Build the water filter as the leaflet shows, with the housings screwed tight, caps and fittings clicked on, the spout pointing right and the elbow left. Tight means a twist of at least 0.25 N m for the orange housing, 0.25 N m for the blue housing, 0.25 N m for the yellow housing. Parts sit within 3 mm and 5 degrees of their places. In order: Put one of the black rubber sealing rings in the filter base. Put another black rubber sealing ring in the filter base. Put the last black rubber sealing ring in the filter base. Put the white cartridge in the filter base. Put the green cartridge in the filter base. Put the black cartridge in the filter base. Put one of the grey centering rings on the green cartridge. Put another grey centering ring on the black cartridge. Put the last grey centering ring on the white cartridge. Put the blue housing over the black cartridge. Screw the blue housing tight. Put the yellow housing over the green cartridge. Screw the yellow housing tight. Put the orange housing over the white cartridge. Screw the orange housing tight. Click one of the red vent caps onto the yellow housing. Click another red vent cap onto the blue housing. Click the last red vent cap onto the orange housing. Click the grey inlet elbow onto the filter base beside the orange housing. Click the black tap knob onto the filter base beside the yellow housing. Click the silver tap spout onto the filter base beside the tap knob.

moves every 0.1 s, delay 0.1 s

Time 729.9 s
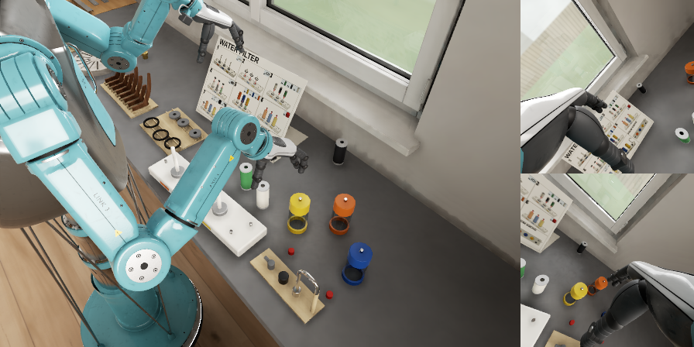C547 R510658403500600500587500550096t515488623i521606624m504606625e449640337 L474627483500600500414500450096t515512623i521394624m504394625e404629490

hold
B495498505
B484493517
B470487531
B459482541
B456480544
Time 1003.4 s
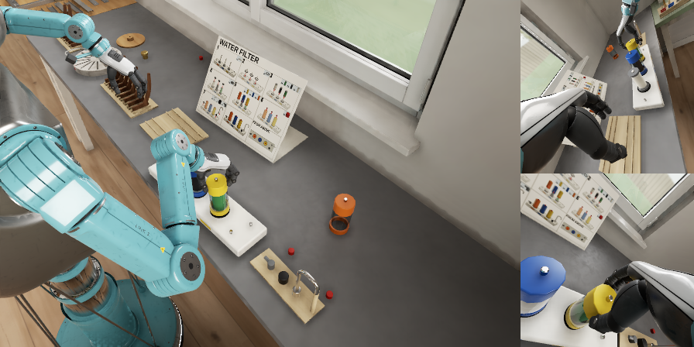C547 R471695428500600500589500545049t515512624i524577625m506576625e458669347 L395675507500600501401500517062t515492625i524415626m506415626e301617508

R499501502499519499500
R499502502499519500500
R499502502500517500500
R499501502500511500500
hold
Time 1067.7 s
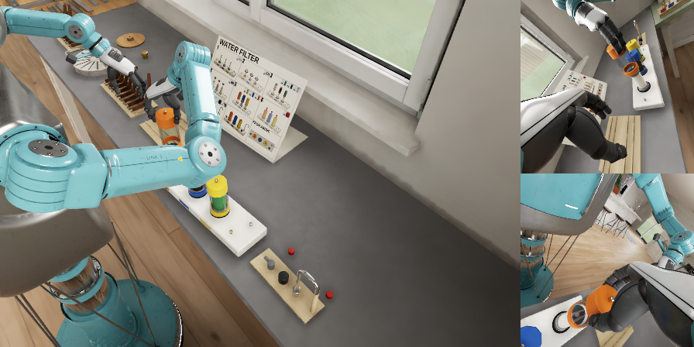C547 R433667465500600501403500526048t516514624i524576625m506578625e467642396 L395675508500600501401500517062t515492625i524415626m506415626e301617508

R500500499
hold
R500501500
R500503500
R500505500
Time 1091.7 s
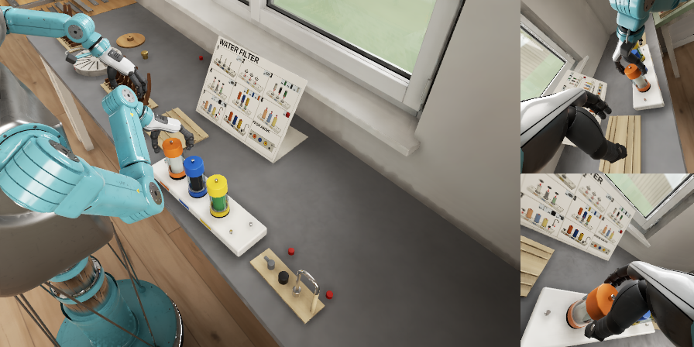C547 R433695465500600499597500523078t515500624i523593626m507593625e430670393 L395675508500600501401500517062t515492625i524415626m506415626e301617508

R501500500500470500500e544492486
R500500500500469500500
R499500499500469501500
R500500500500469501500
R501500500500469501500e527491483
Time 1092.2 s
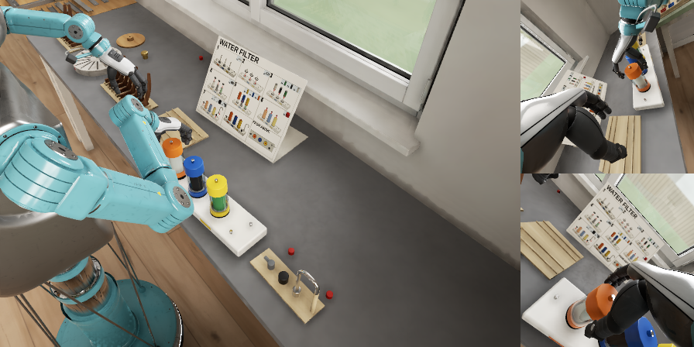C547 R433695465501600500569500572078t515500624i523593626m507593625e448668386 L395675508500600501401500517062t515492625i524415626m506415626e301617508

R500499500500469501500
R499499500500469500500
R500500500500469500500
R500500500500469501500
R501500500500469501500
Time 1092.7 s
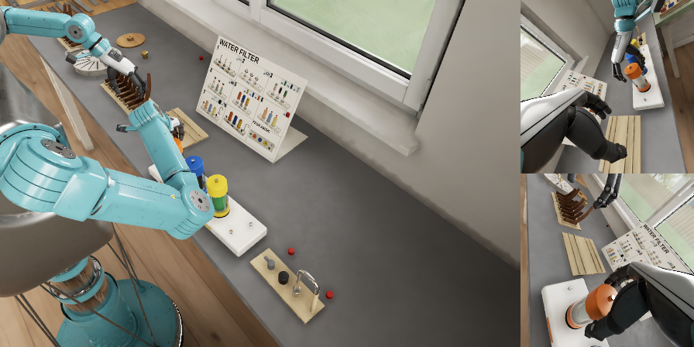C547 R433695465501600500519500598078t515500624i523593626m507593625e461662378 L395675508500600501401500517062t515492625i524415626m506415626e301617508

R501500500500470501500
R501500500500470500500
R500500500500469500500
R500500500500469501500
R500500499500469501500
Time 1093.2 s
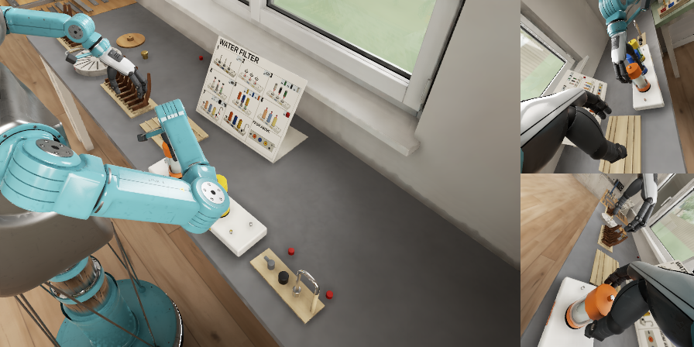C547 R433695465501600500463500593078t515500624i523593626m507593625e470654377 L395675508500600501401500517062t515492625i524415626m506415626e301617508

R501500500500469500500
R500500500500469500500
R499500500499469500500
R499500500500469500500
R500500500500469500500
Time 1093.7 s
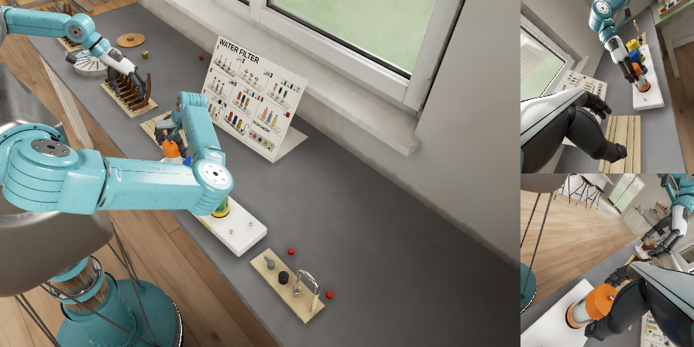C547 R433695465501600500419501558078t515500624i523593626m507593625e472648383 L395675508500600501401500517062t515492625i524415626m506415626e301617508

R500500500500469500500
R500499500500468500500
R500500500500468500500
R500500500500469500500
R500500500500469499500
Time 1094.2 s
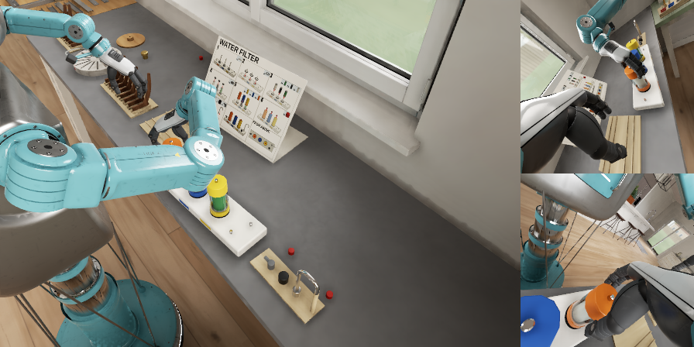C547 R433695465500600501400500505078t515500624i523593626m507593625e467643396 L395675508500600501401500517062t515492625i524415626m506415626e301617508

R500499500500469499500
R500500500499473500500
R500500500499481500500e487488518
R500500500500489499500
hold
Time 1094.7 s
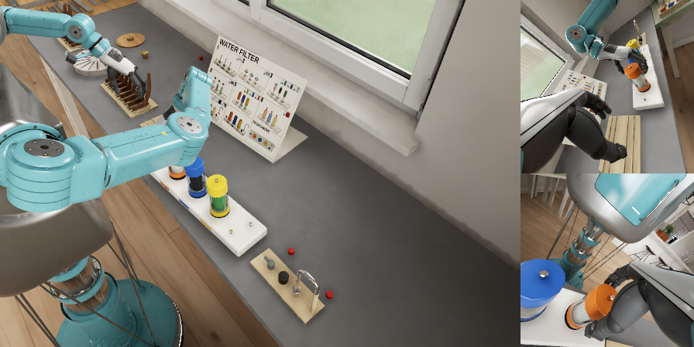C547 R433695465500600500408500460078t515500624i523593626m507593625e458637409 L395675508500600501401500517062t515492625i524415626m506415626e301617508

hold
R500500500500500500500
hold
Rt500503500i500498500m500497500
Rt500509500i500492500m500491500
Rt500512500i500489500m500488500
Rt500512500i500489500m500488500
Rt500511500i500489500m500488500
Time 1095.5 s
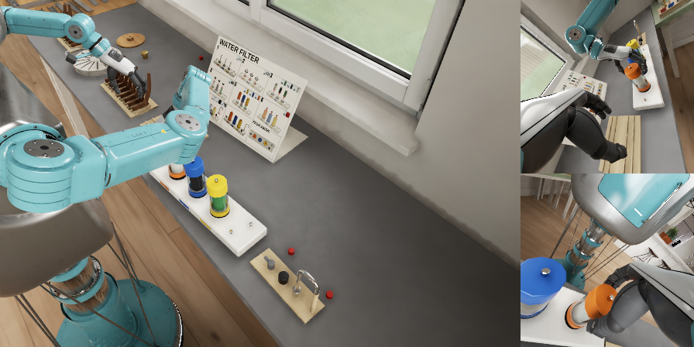C547 R433695465500600500409500458067t515506624i523588626m507587625e457637410 L395675508500600501401500517062t515492625i524415626m506415626e301617508

Rt499500500i500488500m500488500
Rt500499500i501500500m500499500
Rt500511499i500498499m500497499
Rt501523497i499494499m500494498
Rt502528495i499489498m499488497
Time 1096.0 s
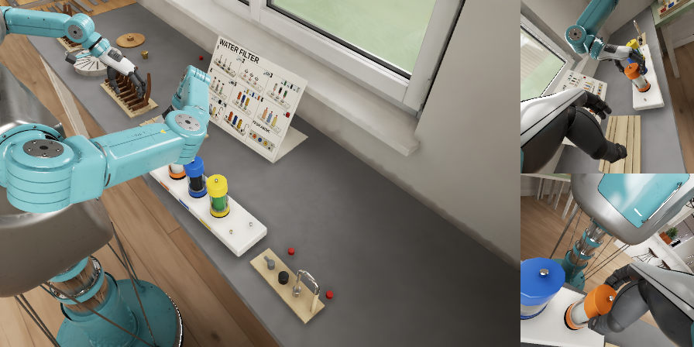C547 R433695465500600500409500458053t515511624i524579626m507579626e457637410 L395675508500600501401500517062t515492625i524415626m506415626e301617508

Ri499488498m499487496
R500500500t502527495i499485498m500484496
Rm500485496
Rt502527494
R500500500500504500500
R500501500500511500500
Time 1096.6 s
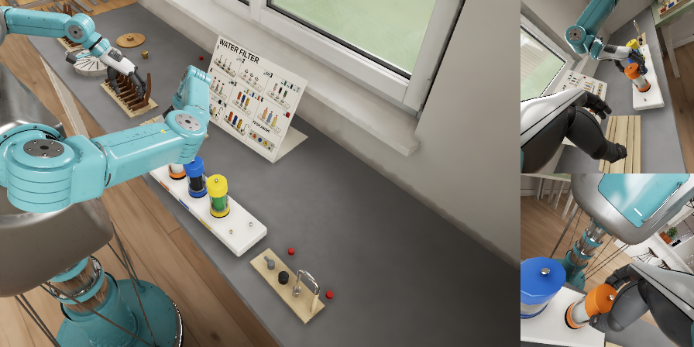C547 R433695465500600500409500459050t515514624i524579625m506578625e457637410 L395675508500600501401500517062t515492625i524415626m506415626e301617508

R500502500500517500500
R500502500500519500500
R500502500500520500500
R500502500500520500500
R500502500500519500500
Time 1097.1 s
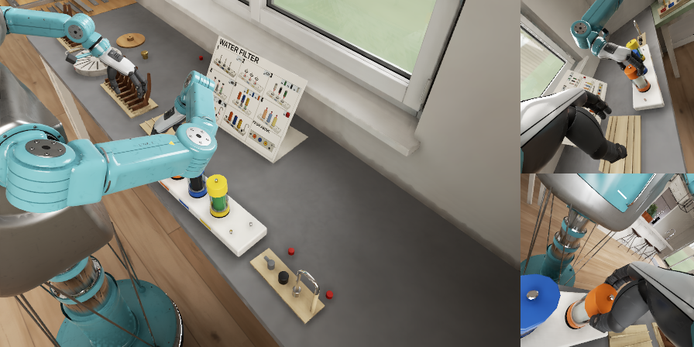C547 R433695465500600500401500489049t515514624i524578625m506578625e463640403 L395675508500600501401500517062t515492625i524415626m506415626e301617508

R500502500500519500500
R500502500500520500500
R500502500500520500500
R500502500500520500500
R500502500500519500500
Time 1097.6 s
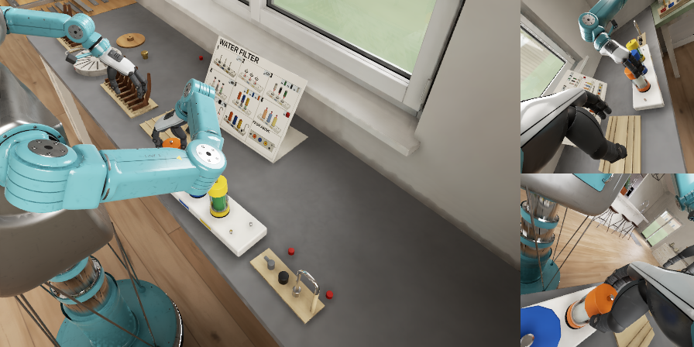C547 R433695465500600500403500524049t515514624i525578625m506578625e468644394 L395675508500600501401500517062t515492625i524415626m506415626e301617508

R500502500500519500500
R500503500500520500500t504528495i498486498
R500502500500520500500
R500502500500519500500
R500502500500519500500
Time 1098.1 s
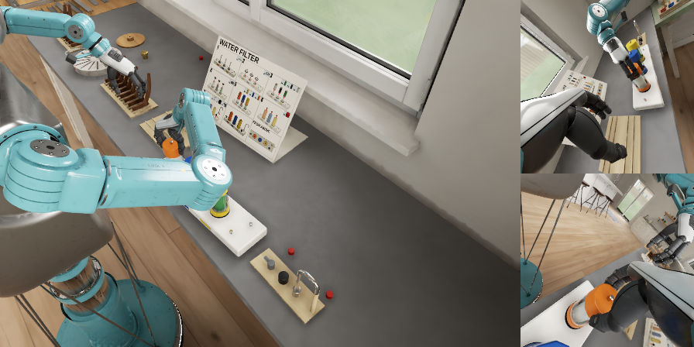C547 R433695465500600500417500556049t515514624i524578625m506578625e471647386 L395675508500600501401500517062t515492625i524415626m506415626e301617508

R500503500500520500500
R500502500500520500500
R500502499500519500500
R500503500500519500500
R500503500500520500500
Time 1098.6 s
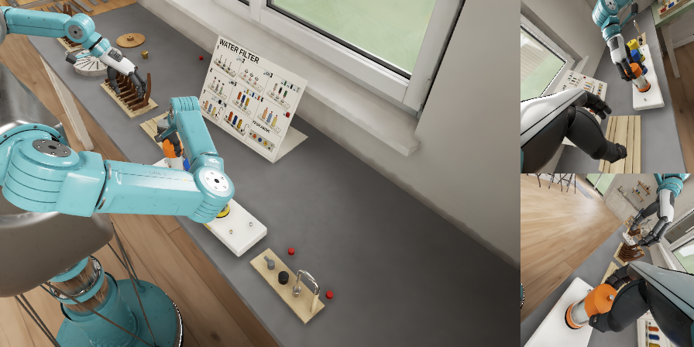C547 R433695465500600500442500581049t516513625i524578625m506578625e472650380 L395675508500600501401500517062t515492625i524415626m506415626e301617508

R500502499500520500500
R500502499500519500500
R500503500500519500500
R500503500500520500500
R499502500500520500500
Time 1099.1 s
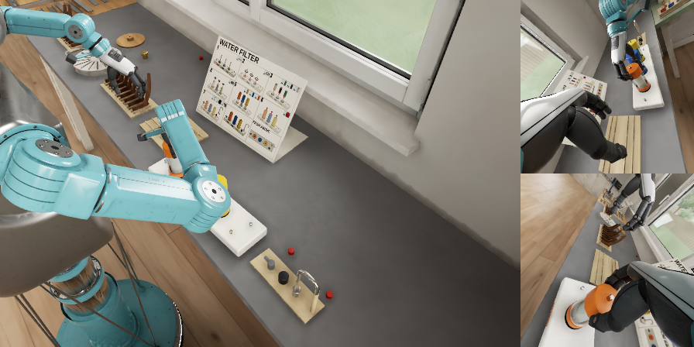C547 R433695465500600500474500596049t516513625i524578625m506578625e471654377 L395675508500600501401500517062t515492625i524415626m506415626e301617508

R499502500500519500500
R499502500500519500500
R499503500500520500500
R499502500500520500500
R499502500500519500500
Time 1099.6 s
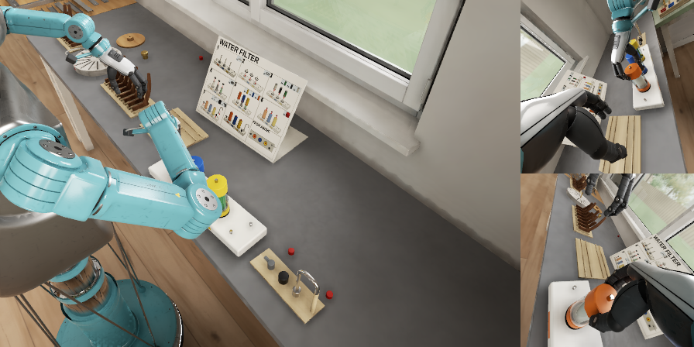C547 R433695465500600500509500600049t515513625i524578625m506578625e465659377 L395675508500600501401500517062t515492625i524415626m506415626e301617508

R500502500500519499500
R499502500500520499500
R499502500500520500500
R499503500500519500500
R499502500500519500500
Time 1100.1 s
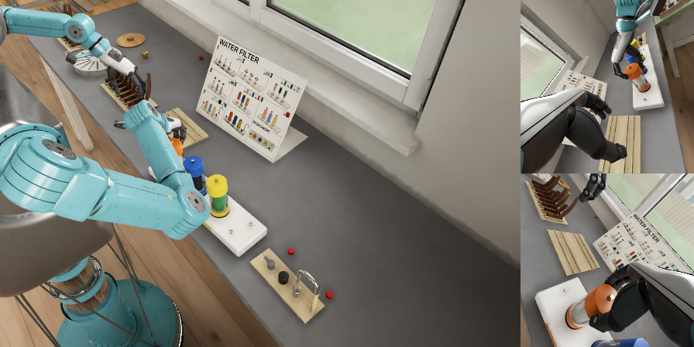C547 R434695465500600500543500590049t515513625i524578625m506578625e458664380 L395675508500600501401500517062t515492625i524415626m506415626e301617508

R499502500500520500500
R500502501500520499500
R499502501499519499500
R499502501499519500500
R500502500500520500500
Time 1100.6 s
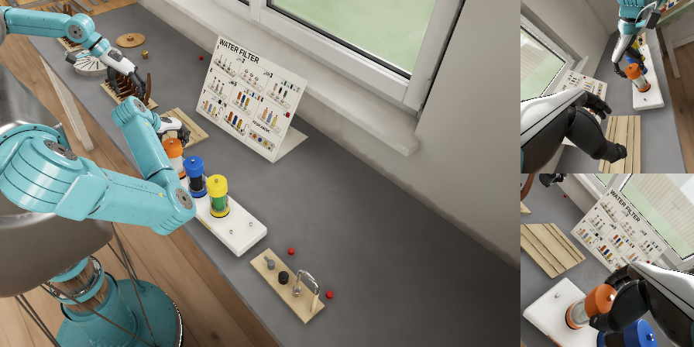C547 R434695465500600500569500572049t515513625i524578626m506577625e450667384 L395675508500600501401500517062t515492625i524415626m506415626e301617508

R499502500500520500500
R499502501500520499500
R499502501500519499500
R500502501500519500500
R500502501499520500500t504528494i497486498m501487497
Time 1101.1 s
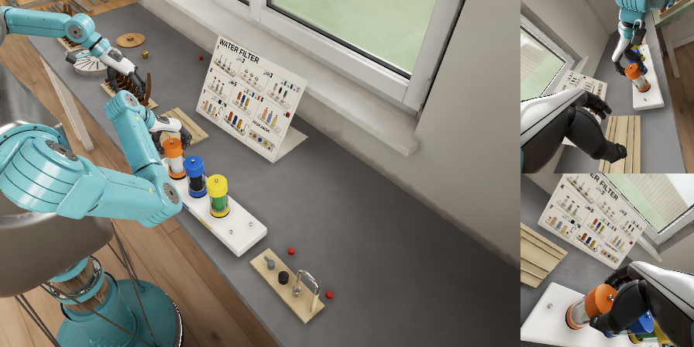C547 R434695465500600501591500541049t515513625i524578626m506577625e441669390 L395675508500600501401500517062t515492625i524415626m506415626e301617508

R499502501500520500500
R499502501500515500500
hold
R500502500499502499500
hold
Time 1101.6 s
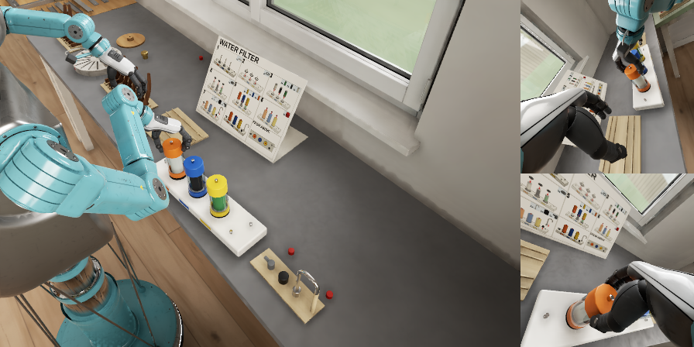C547 R434695465500600500598500518049t514513624i523578626m506578625e432669395 L395675508500600501401500517062t515492625i524415626m506415626e301617508

hold
R500500500500500500500
hold
hold
hold
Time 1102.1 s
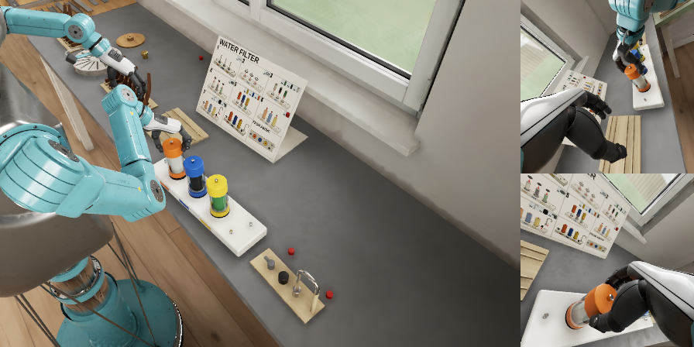C547 R434695465500600500599500517049t515513624i523578626m507578625e430670394 L395675508500600501401500517062t515492625i524415626m506415626e301617508

R500501501t503524496i499488498m500489497e495501500
Rt501510499i499495499m500495499e489503499
R499501501499500501500t500499500i500501500m500501500
Rt500499500
R499501501t500498500i500501500m500501500
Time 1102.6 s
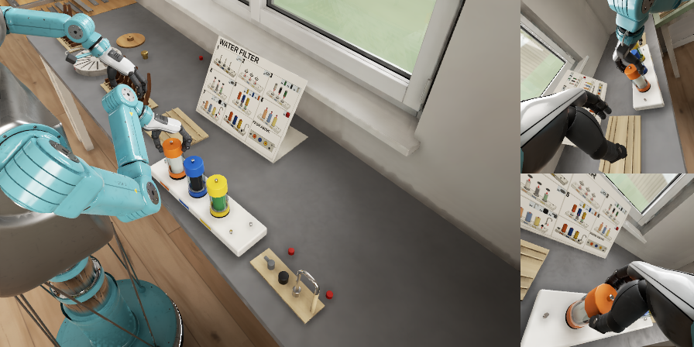C547 R434695465500600499599500517052t515512624i523580626m506579625e428670394 L395675508500600501401500517062t515492625i524415626m506415626e301617508

Rt500498500i500502500m500502500
Rt501496500i500504500m500504500
Rt500492500i500510500m501511500
Rt500490500i500511500m500514500
Rt500493500m500509500
Rm500503500
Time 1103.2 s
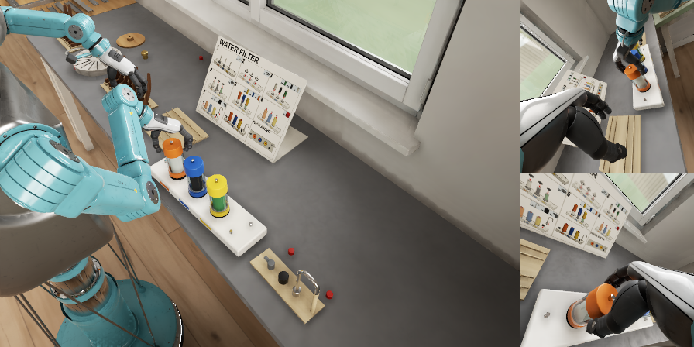C547 R433695465500600499599500517071t515504625i523589626m507590625e427670394 L395675508500600501401500517062t515492625i524415626m506415626e301617508

R500500500500497500500
R500500500500491500500e512501495
R500500500500484500500t500501500e527498492
R501500500500477500500e541493490
R501500500500472500500e542492487
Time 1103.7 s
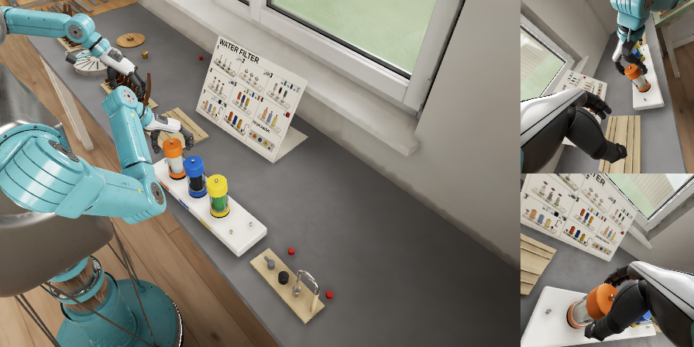C547 R433695465500600499597500526078t515500625i523593626m507593625e433670392 L395675508500600501401500517062t515492625i524415626m506415626e301617508

R500500499500471500500
R499500499500471501500
R500500500500471501500e526495483
R501499500500471501500
R500499500500471501500
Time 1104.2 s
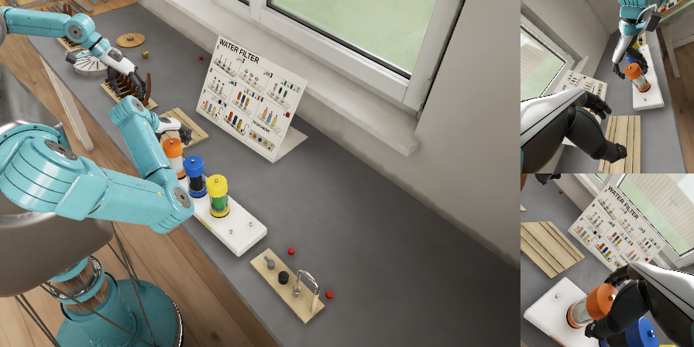C547 R433695465500600499568500573077t515501624i523593626m507593625e450667385 L395675508500600501401500517062t515492625i524415626m506415626e301617508

R500500500500471501500e518495484
R500500500501471500500
R500500500501471500500
R500500500500471500500
R501500500500471501500
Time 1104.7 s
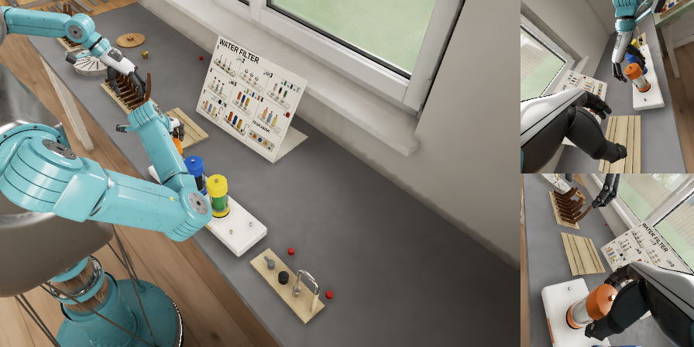C547 R433695465501600500526500597077t515501624i523593626m507593625e461663377 L395675508500600501401500517062t515492625i524415626m506415626e301617508

R500500500500471501500
R500500500500472500500
R500500500500471500500
R501500500500471501500
R501500500500471501500
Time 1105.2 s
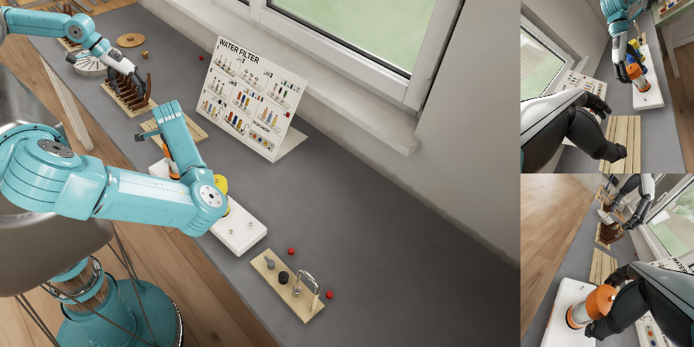C547 R433695465501600500468500595077t515501624i523593626m507593625e469656376 L395675508500600501401500517062t515492625i524415626m506415626e301617508

R500500500500471500500
R499500500500471500500
R499500500500471500500
R500500500500471500500
R500499500500471500500
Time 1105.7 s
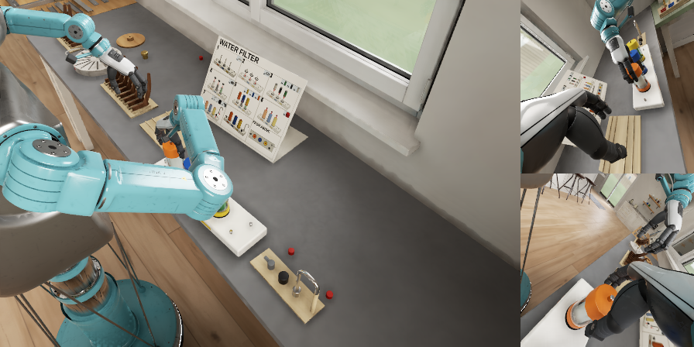C547 R433695465500600500425500566077t515501624i523593626m507593625e471649383 L395675508500600501401500517062t515492625i524415626m506415626e301617508

R500499500500470500500
R500500500500470500500e492488525
R499500500500471500500
R500500500500471499500
R500500500500471499500
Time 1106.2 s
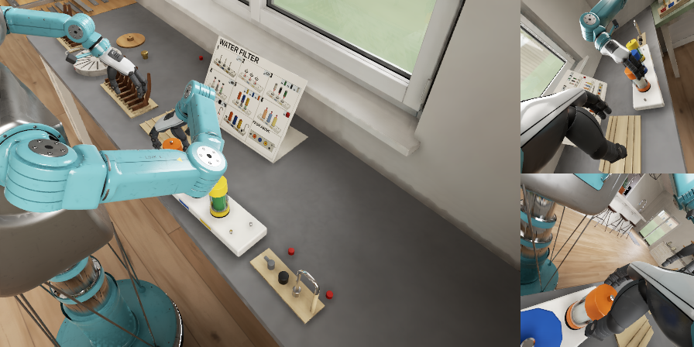C547 R433695465499600501402499518077t515501624i523593626m507593625e468644394 L395675508500600501401500517062t515492625i524415626m506415626e301617508

R500500500500471500500
R499500500499471500500
R500500500500475499500
R500500500500482499500e489489516
R500500500500489500500
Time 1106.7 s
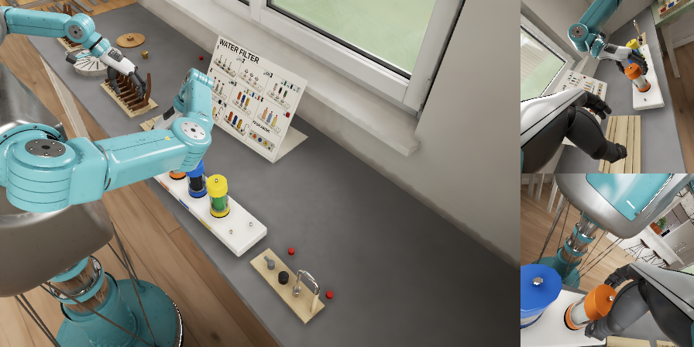C547 R433695465499600500406500467077t515501624i523593626m507593625e459639408 L395675508500600501401500517062t515492625i524415626m506415626e301617508

hold
R500500500
R501500500500500499500
hold
R500500500t500502500i500498500m500497500
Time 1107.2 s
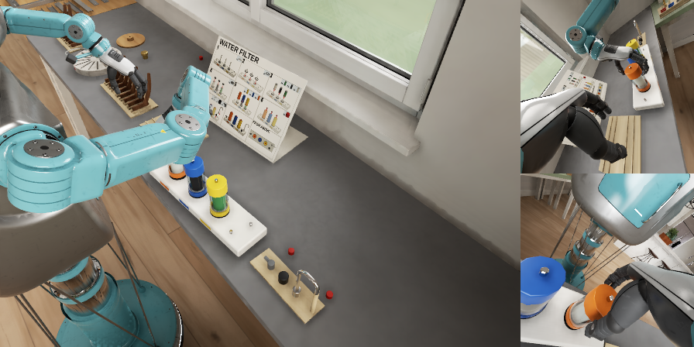C547 R433695465500600500409500458077t515501624i523593626m507593625e457637410 L395675508500600501401500517062t515492625i524415626m506415626e301617508

Rt500508500i500493500m500492500
Rt500511500i500489500m500488500
Rt500511500i500489500m500488500
Rt500510500i500489500m500488500
Rt500498500i500489500m500488500
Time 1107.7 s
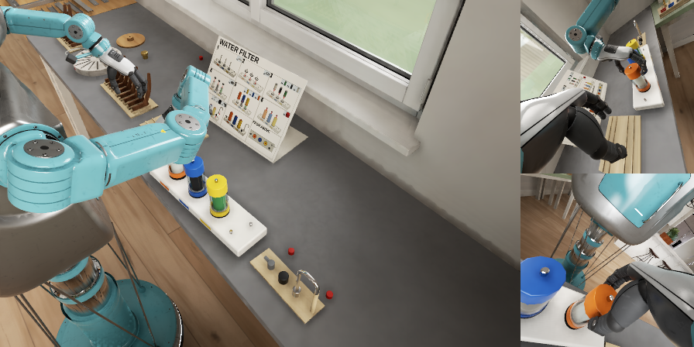C547 R433695465500600500409500458057t515510625i523582626m507582626e457637410 L395675508500600501401500517062t515492625i524415626m506415626e301617508

Rt500499500i501495500m500499500
Rt500510499i500497499m500497498
Rt501523497i499495498m499494497
Rt502529495i499490498m499489496
Ri499488498m500488497
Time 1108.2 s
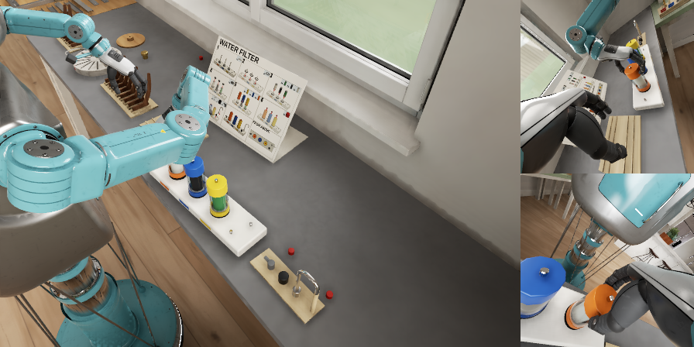C547 R433695465500600500409500458051t515512624i524578625m506578625e457637410 L395675508500600501401500517062t515492625i524415626m506415626e301617508

Rt502527495i499485498m500485496
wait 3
R500500500500501500500
R500500500500508500500
R500501500500515500500
R500502500500519500500
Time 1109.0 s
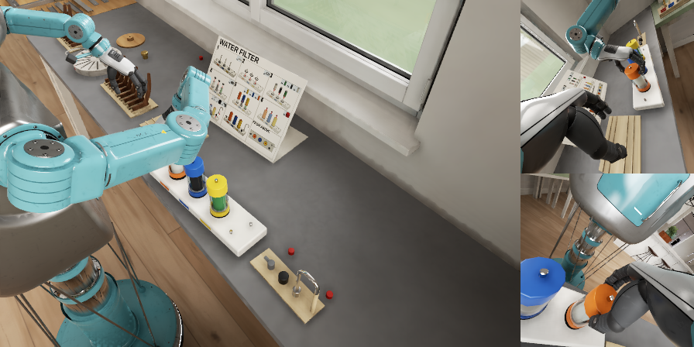C547 R433695465500600500408500462050t515512624i524577625m507577625e458637409 L395675508500600501401500517062t515492625i524415626m506415626e301617508

R500502500500520500500
R500503500500519501500
R500502500500519501500
R500502500500520500500
R500502500500520500500
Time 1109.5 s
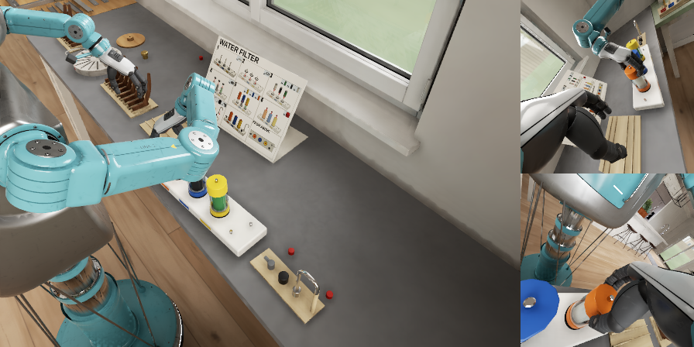C547 R433695465500600500400500495049t515512624i525577625m507577625e464642400 L395675508500600501401500517062t515492625i524415626m506415626e301617508

R500502500500519500500
R500502500500519500500
R500502500500520500500
R500502500500520501500
R500502500500519501500
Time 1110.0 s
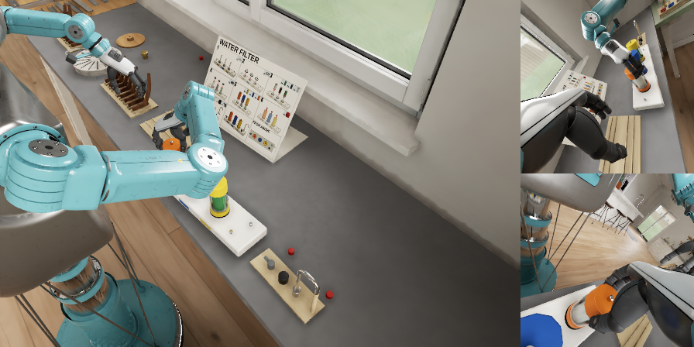C547 R433695465501600500405501531049t515512624i525577625m507577625e469645392 L395675508500600501401500517062t515492625i524415626m506415626e301617508

R500503500500519500500
R500502501500519500500
R500502500500520500500
R500502500500520500500
R500502500500519500500
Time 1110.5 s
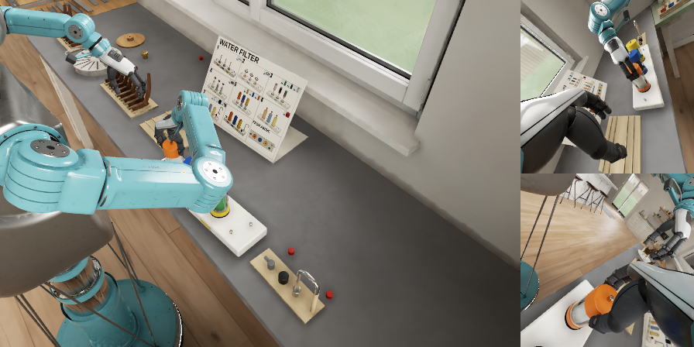C547 R433695465500600500421500562049t515512624i525576625m507577625e472648384 L395675508500600501401500517062t515492625i524415626m506415626e301617508

R500503501500519500500
R500503501500520500500
R500502500500520500500
R500502500500519500500
R500502500499519500500t504528495i497487498m500487497
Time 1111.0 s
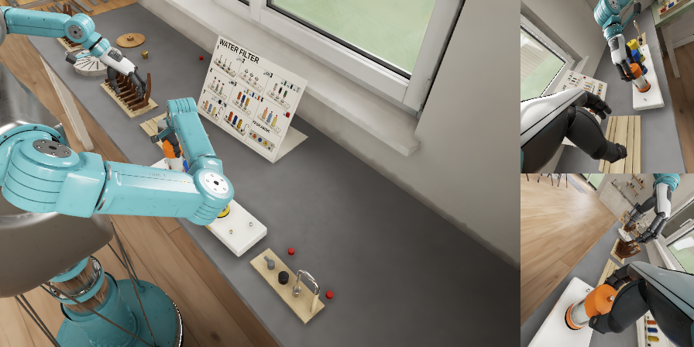C547 R433695465500600500445500583049t515512624i525576625m507577625e472651379 L395675508500600501401500517062t515492625i524415626m506415626e301617508

R500502500499520500500
R500503501500520500500
R500503500500519500500
R500502500500519500500
R500503500500520500500
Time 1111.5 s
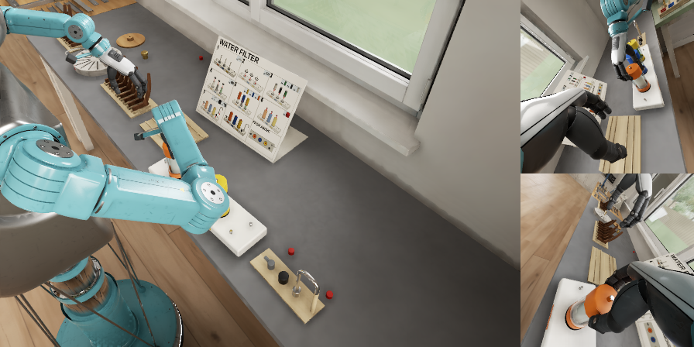C547 R433695466500600500480500598049t516512624i523577626m507576625e469655377 L395675508500600501401500517062t515492625i524415626m506415626e301617508

R500502500500520500500
R500502500499520500500
R499503501499519499500
R499503500500519499500t502529494
R500502500500520500500
